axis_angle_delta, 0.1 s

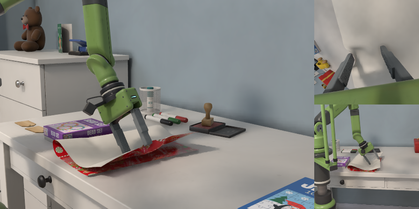R 428 -5 29, 43 -29 -85, -71 48 -52, 67. Camera 549 -886 306, -8 98 -19, 100 8 0

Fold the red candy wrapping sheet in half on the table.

position: -0.2 0.2 -0.3; rotation: -0.48 -0.88 0.00 3.6; gripper: 6.2
